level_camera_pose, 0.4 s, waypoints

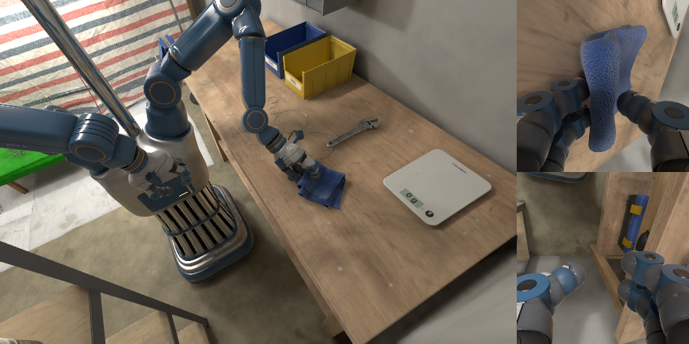R -294 496 359, 26 95 14, 79 -30 53, 30, tips 0 -27 116, 15 25 117, -15 25 117. L 58 598 424, 62 66 -41, 56 -75 -36, 21, tips 0 24 116, 15 -20 118, -15 -20 118. Camera 642, -12 80 59, 99 14 0
R427624340526595514579470553030t500500500i500500500m500500500 L514649356562566459556425464021t500500500i500500500m500500500

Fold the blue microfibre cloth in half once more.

Rm500501501 L515649355562566459555425464031t500503500i500493499m500494500
